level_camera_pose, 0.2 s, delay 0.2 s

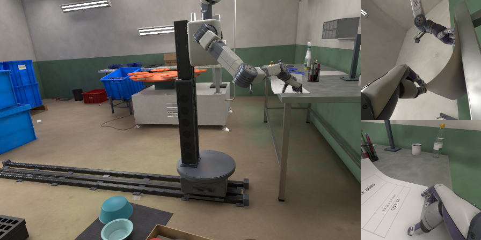R 701 334 1495, 15 85 51, 96 -1 -27, 64, tips 16 -8 123, 16 97 126, 6 44 74, -10 40 67, -21 39 60. L 662 243 1740, 98 -13 -16, 21 58 79, 0, tips 15 -41 126, 22 -51 126, 6 -45 63, -10 -43 56, -22 -42 51. Base. Camera 1146, -2 30 95, 100 7 0
R675584624515585551596499473064t500500500i500500500m500500500r500500500l500500500 L666561685598487484521558579000t500500500i500500500m500500500r500500500l500500500 B500500500

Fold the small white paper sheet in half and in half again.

R675585624513585551596501473062t498501500i499497500m500501501r500500499 L663556676597485478525528593000t502482494i497515494
